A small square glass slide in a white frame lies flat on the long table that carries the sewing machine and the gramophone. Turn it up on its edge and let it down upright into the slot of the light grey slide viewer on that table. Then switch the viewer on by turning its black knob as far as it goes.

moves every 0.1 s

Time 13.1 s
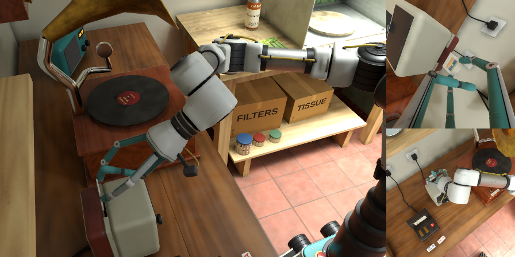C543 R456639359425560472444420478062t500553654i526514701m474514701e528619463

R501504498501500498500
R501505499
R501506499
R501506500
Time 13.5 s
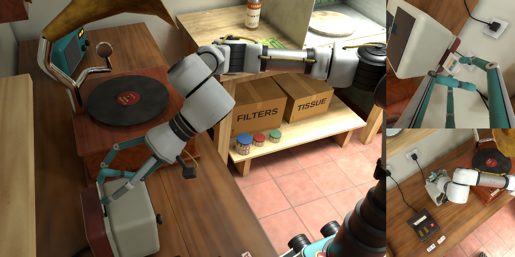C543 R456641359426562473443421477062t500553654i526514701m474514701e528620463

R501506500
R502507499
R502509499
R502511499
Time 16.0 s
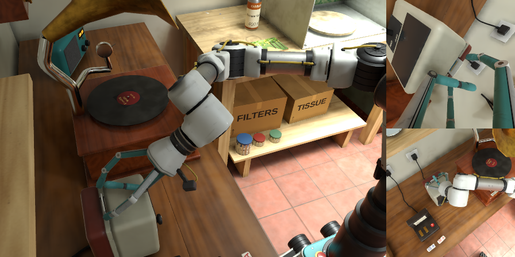C543 R456652359426562473443421477085t500553654i541523700m459523700e528624464

Rm504498500
hold
hold
R508495501501500500500i499500500
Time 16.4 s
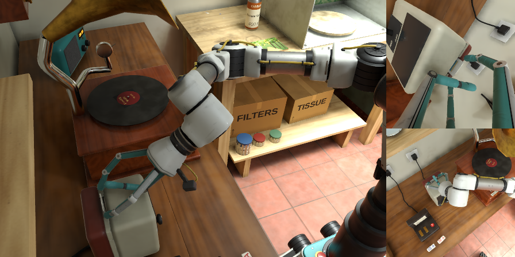C543 R456652359426562473443421477080t500553654i538522700m463521700e528624464

R516491503502501501500e501501503
R528486506504501501500
R539484508506501502500
R552487510510500504500
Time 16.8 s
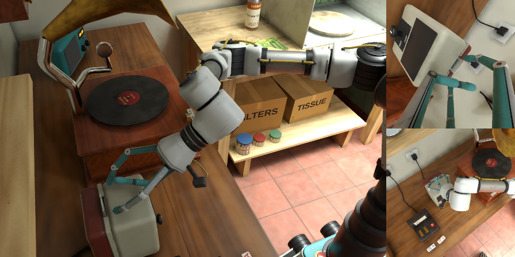C543 R462649361426562475443422475080t500553654i537522700m463521700e529623465

R562494513513500505500
R566509513517499507500
R564525513519498509500
R553543511521496510500
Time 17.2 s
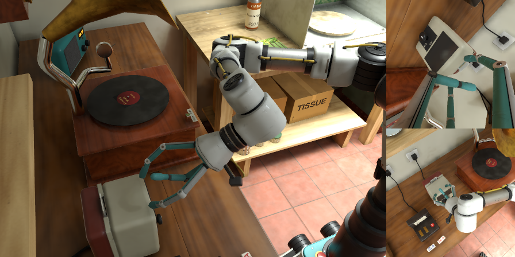C543 R479649365422560482448422464080t500553654i537522700m463521700e528620464

R540555509521494510500e498504491
R524559506519493509500e498505493
R512555504517492507500e500508494
R504545502513493505500
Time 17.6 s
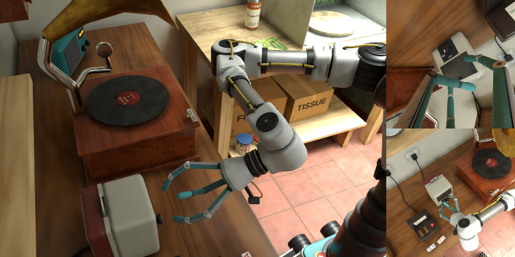C543 R491667368416553490461428443079t500553654i537522700m463521700e527622461

R500534501509495504500
R499520500
R500510500
R501503500501499500500
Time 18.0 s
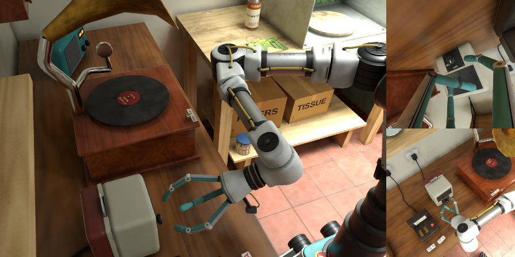C543 R490676369415551490466431436079t500553654i537522700m463521700e528625460

hold
hold
R501499499
hold
hold
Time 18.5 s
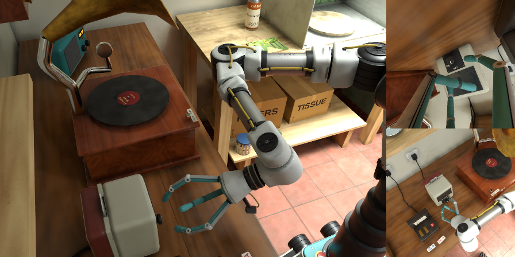C543 R490676369415551490466432435079t500553654i537522700m463521700e528625461

R501499499t500444540i485491500m515492500
R500500499t500431544
R498501499t500443530i489493500
R496502499t500470508
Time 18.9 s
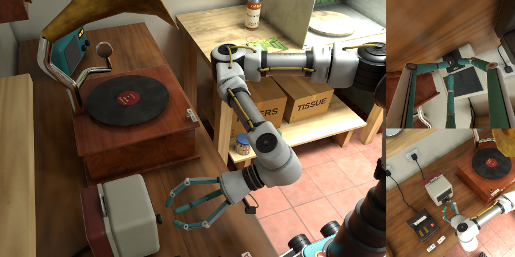C543 R490676368415552490466432435031t500487697i523513700m477514700e528625461

R495503498
R494503498t500493501
R493504498
R493504498
